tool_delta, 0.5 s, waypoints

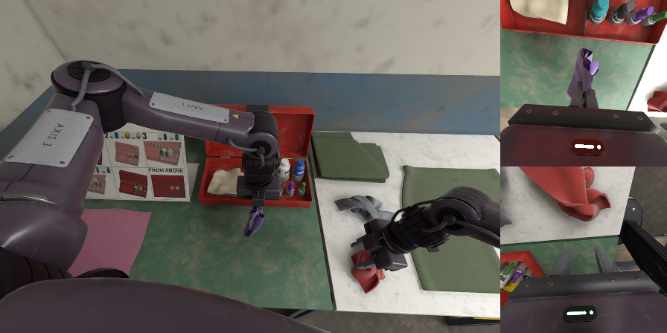R 299 629 181, -26 97 1, -3 0 -100, 44. L 21 585 311, 1 100 0, 100 -1 -4, 4. Base. Head 17 52. Camera 757, 0 79 62, 100 0 0

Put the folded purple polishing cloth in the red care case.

R499500501500500500500 L545394485500501500496 B500500500 E500500
